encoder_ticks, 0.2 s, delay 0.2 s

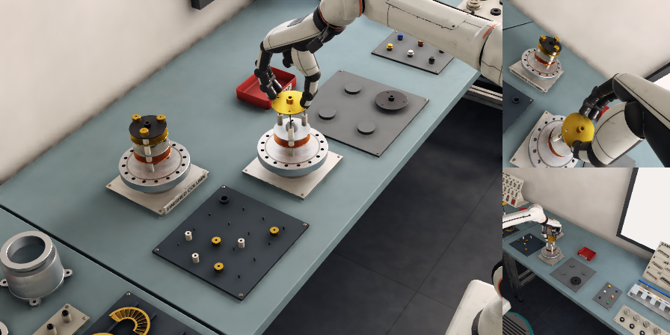R joints 17 -2 93 -8 62 -32, 613 -123 188, 0 -1 -100, 100 -9 0, 53, tips 21 29 176, 33 101 177, 8 105 178, -14 61 80, -31 59 73. Torso joints 335. Base. Camera 3 968 1079, 41 -63 -66, -86 -51 -5
2245,2024,3101,1954,2757,1685,53,21,29,176,33,101,177,8,105,178,-14,61,80,-31,59,73,335,0,0,2048

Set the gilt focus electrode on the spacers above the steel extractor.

2248,2026,3108,1960,2751,1686,38,24,55,170,32,91,175,8,91,174,-14,61,80,-30,59,74,335,0,0,2048
